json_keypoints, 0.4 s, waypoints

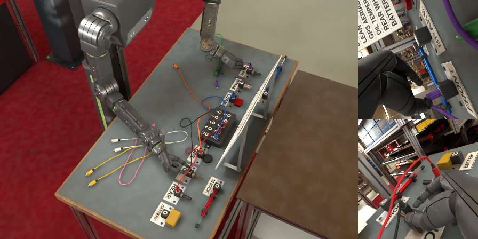R 510 -354 43, 91 27 -33, 29 -96 0, 4, tips 13 29 105, 13 52 105, 6 38 53, -8 36 48, -19 35 43. L 502 276 57, 69 60 -41, -66 75 -1, 13, tips 13 -22 105, 13 -57 105, 6 -37 62, -8 -34 55, -18 -33 50. Base. Camera 902 -1080 1381, -31 54 -78, 89 46 -3
{"right": {"points": [401.5, -386.8, 82.4, 506.9, -343.1, 43.3, 513.6, -365.7, 43.3], "thumb": [13.5, 28.9, 104.6], "index": [13.2, 52.1, 105.2], "middle": [5.6, 38.1, 53.0], "ring": [-8.4, 35.8, 47.5], "little": [-18.5, 35.1, 43.1]}, "left": {"points": [419.5, 203.5, 106.0, 490.9, 288.1, 57.0, 512.5, 263.7, 57.2], "thumb": [12.7, -21.6, 104.6], "index": [12.9, -56.9, 105.3], "middle": [5.7, -36.5, 61.7], "ring": [-8.0, -34.2, 55.1], "little": [-17.8, -32.9, 49.8]}, "base": [0.0, 0.0, 0.000]}

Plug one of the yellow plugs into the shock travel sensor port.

{"right": {"points": [376.1, -394.4, 102.6, 480.0, -346.1, 63.3, 489.6, -378.3, 63.5], "thumb": [13.0, 22.3, 104.6], "index": [13.1, 57.1, 104.9], "middle": [5.6, 37.8, 59.3], "ring": [-8.3, 33.6, 52.0], "little": [-18.1, 33.8, 47.5]}, "left": {"points": [419.3, 203.6, 106.0, 490.6, 288.3, 57.0, 512.5, 263.6, 57.2], "thumb": [12.7, -21.7, 104.6], "index": [12.3, -56.4, 105.8], "middle": [5.7, -36.6, 61.9], "ring": [-8.0, -34.2, 55.2], "little": [-17.5, -32.9, 49.1]}, "base": [-0.1, 0.5, 0.000]}
